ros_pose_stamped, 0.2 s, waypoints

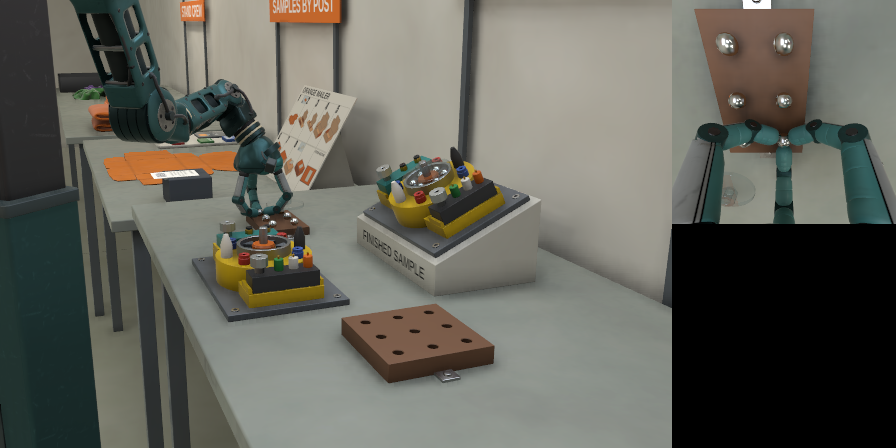R 485 -4 16, 0 0 -100, -35 94 0, 14, tips 0 -16 137, 13 7 137, -13 7 137. Base. Camera -704 -847 400, 84 47 -27, 49 -87 0
pose: {position: {x: 0.4849, y: -0.0038, z: 0.0157}, orientation: {x: 0.177, y: -0.984, z: 0.000, w: 0.000}}
gripper: {position: 0.0137}
thumb: {thumb_x: 0.0000, thumb_y: -0.0158, thumb_z: 0.1368}
index: {index_x: 0.0129, index_y: 0.0074, index_z: 0.1369}
middle: {middle_x: -0.0128, middle_y: 0.0074, middle_z: 0.1369}
base: {forward: 0.0000, left: 0.0000, turn_left: 0.000}

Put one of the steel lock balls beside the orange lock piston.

gripper: {position: 0.0062}
thumb: {thumb_x: 0.0000, thumb_y: -0.0131, thumb_z: 0.1367}
index: {index_x: 0.0097, index_y: 0.0055, index_z: 0.1367}
middle: {middle_x: -0.0097, middle_y: 0.0055, middle_z: 0.1367}
